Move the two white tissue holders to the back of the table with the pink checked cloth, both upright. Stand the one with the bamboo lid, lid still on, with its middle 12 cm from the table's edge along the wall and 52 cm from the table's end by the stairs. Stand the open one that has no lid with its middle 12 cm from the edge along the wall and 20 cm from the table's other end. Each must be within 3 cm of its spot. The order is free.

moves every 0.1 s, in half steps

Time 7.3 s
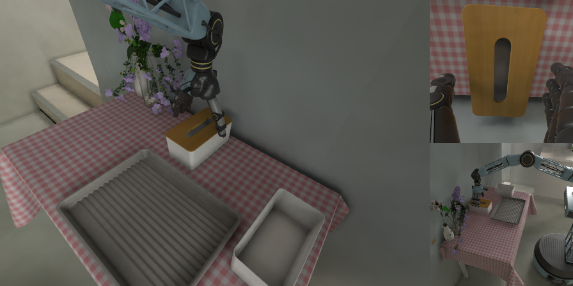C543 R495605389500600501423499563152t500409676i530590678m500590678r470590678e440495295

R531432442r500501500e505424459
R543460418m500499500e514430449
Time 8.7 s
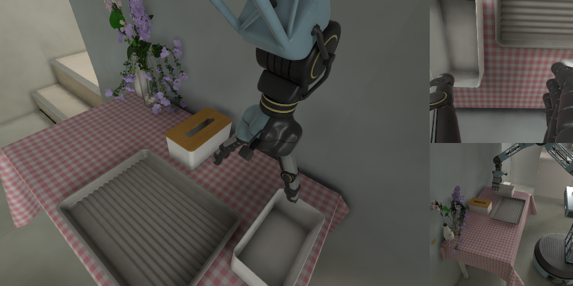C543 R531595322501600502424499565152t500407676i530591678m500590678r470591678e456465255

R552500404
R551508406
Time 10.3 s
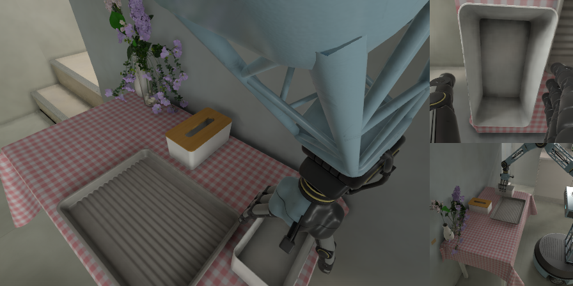C543 R544616297501600501425500566152t500410676i530588678m500588678r470588678e468475244

R500520500t500510500i500491500m500490500r500490500
Rt500510500i500490500m500490500r500490500
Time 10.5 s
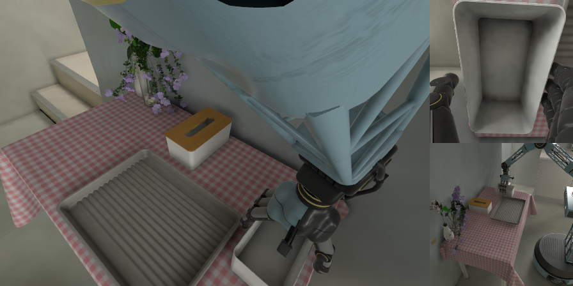C543 R544619297501600501425500566142t500416676i530582679m500581679r470581678e469476245

Rt500508500i500490500m500490500r500490500
Rt500507499i500490499m500490499r500490499
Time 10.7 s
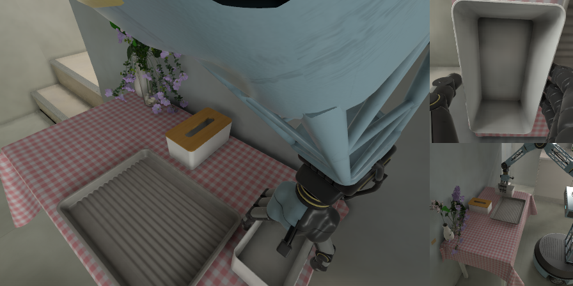C543 R544618297501600501425500566130t500422677i530575679m500575679r470575678e469476245

Rt500506499i500489499m500490499r500502499
Rt500506500i500489500m500490500r500506500
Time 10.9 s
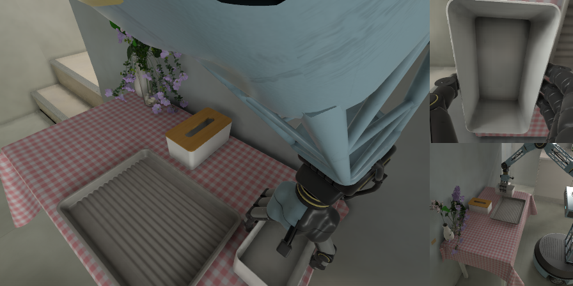C543 R544618297501600501425500566122t500424676i530569678m500569678r470571678e469476245

Rt500498500i500500501m500500501r500497500
Rt500506502i500499501m500498501r500490501
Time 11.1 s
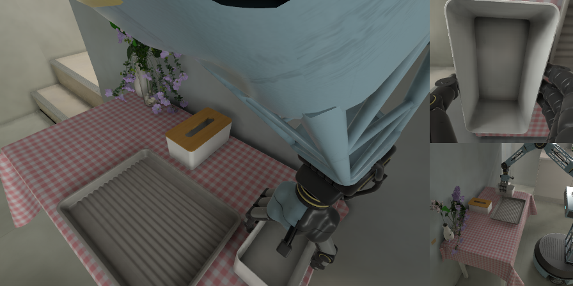C543 R544618297501600501425500566122t500423676i530568678m500568678r470575678e469476245

Rt500513503i500495501m500495501r500487501
Rt500515503i500493501m500493501r500491501
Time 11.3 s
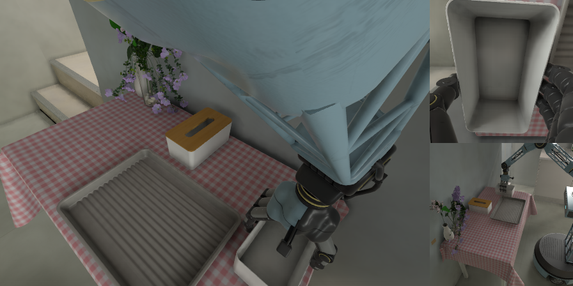C543 R545618297501600501425500566121t500425677i530569678m500569678r470568678e469476245

R500496500t500516501i500490500m500490500r500489500
R498470501t500515501i500489500
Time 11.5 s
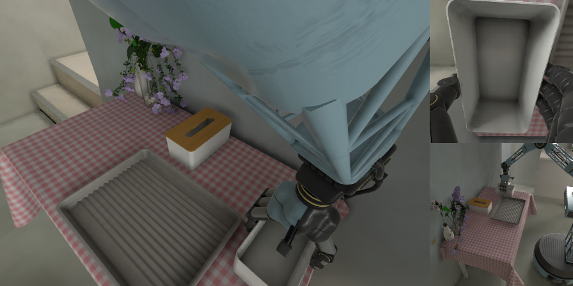C543 R544618297501600501425500566120t500425676i530568678m500568678r470568678e469476245

R500442506
R502424532i500491501
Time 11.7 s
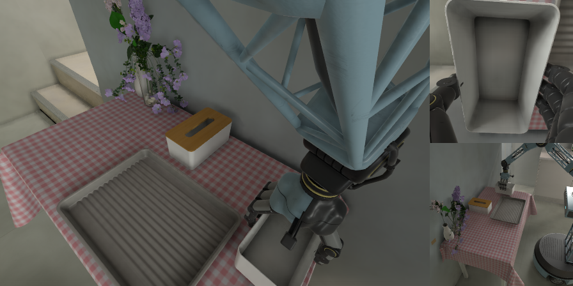C543 R545610298501600502425500566120t500424676i530567678m500567678r470567678e467473244

R505432561500498500500
R508456589e488518550
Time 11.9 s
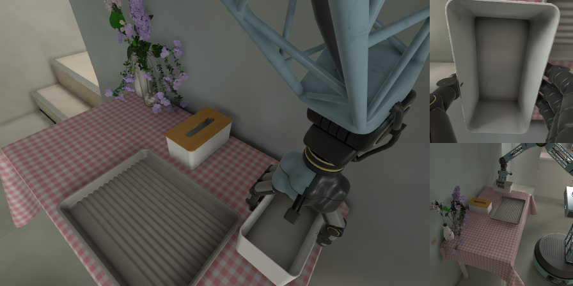C543 R545603306502600502424500565120t500424676i530568678m500567678r470567678e465471246

R509484604498498501500
R509500613
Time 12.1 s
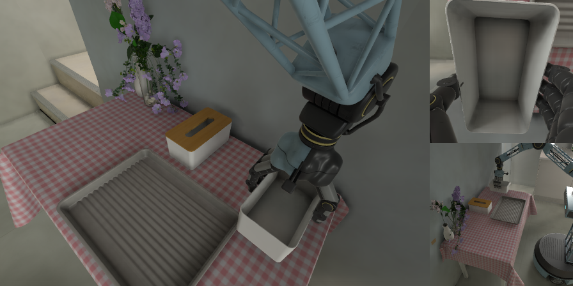C543 R546603317501600501424500565120t500425676i530568678m500567678r470567678e465476253

R509502613500498500500
R510500610502496499500
